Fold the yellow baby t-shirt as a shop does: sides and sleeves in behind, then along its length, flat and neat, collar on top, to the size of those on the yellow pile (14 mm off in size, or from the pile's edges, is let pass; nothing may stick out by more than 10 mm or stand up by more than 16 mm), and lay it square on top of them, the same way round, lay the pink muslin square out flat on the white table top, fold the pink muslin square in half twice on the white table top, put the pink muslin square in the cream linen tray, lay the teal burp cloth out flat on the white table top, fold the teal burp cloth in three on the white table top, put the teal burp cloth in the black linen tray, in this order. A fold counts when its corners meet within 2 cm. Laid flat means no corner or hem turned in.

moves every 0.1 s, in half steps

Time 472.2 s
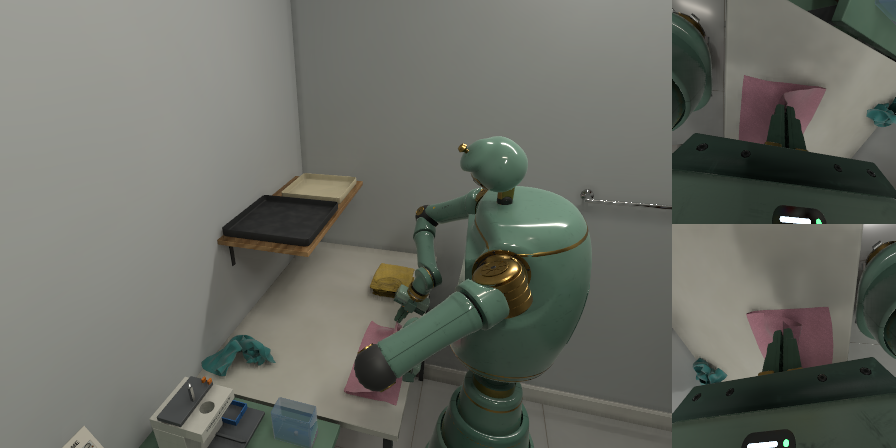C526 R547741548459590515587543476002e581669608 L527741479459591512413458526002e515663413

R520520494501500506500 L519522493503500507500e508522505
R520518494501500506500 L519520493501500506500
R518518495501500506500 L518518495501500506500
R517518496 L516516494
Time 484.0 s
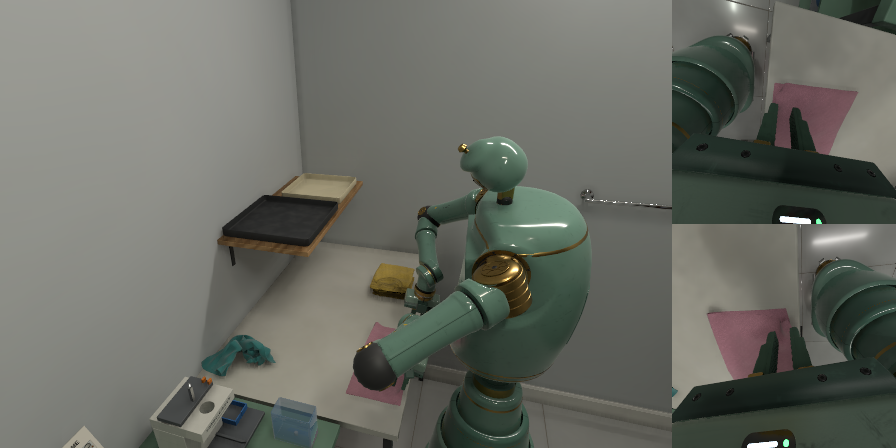C526 R561742542486599505598515484017e584670608 L538741475486599504410485541018e515660412

R477504499499472487500 L487508506493532488500
R475506498499470487500 L487508506493534488500
R475506498499470487500 L487508506493532488500
R477506499499472487500 L486508507491532487500
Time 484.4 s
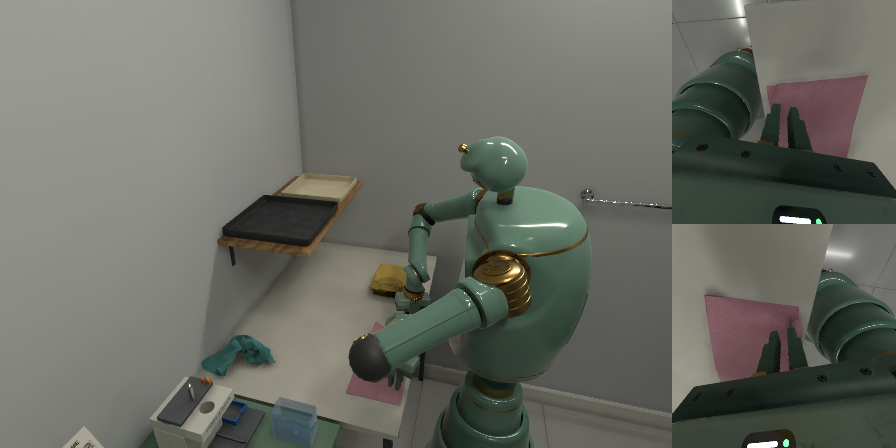C526 R556743542493600503600506503012e579667607 L535743476494600502420494559012e513657414

R478508500499476487500 L487510506492530490500
R481508500500478488500 L490510505494524491500
R486508500500484493500 L492510505496518495500
R490510501500490496500 L493512503498512496500
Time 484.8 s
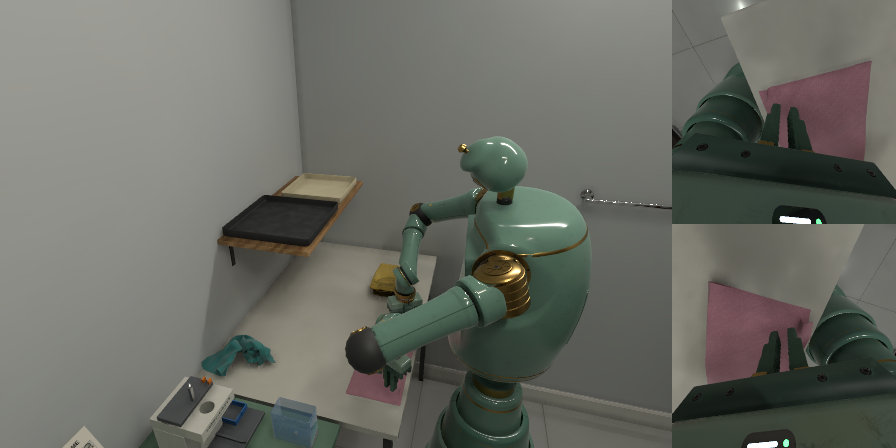C526 R551746542502600502598498520012e575666605 L533746477500600497433502574012e511655418

R497514501499496497500 L497516501
R500518500 L500518500
R498522499 L500518500
R498524499 L500520500
